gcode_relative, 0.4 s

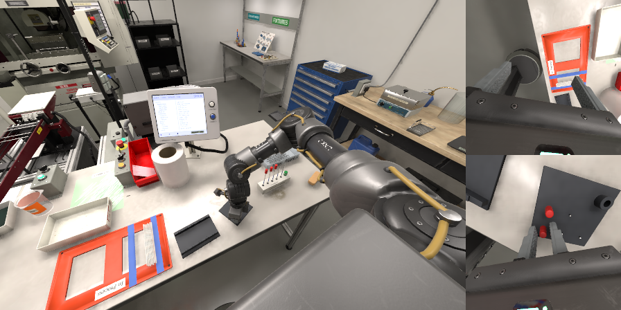R 418 -240 23, 0 1 -100, 73 -68 0, 24. L 421 402 348, 1 -1 -100, 87 -50 1, 110. Base. Camera 121 -42 725, 62 -37 -69, -51 -86 0

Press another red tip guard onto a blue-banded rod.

T1 G91 G1 X0.0 Y0.0 Z0.0 A0.0 B0.0 C-0.5 S2.1
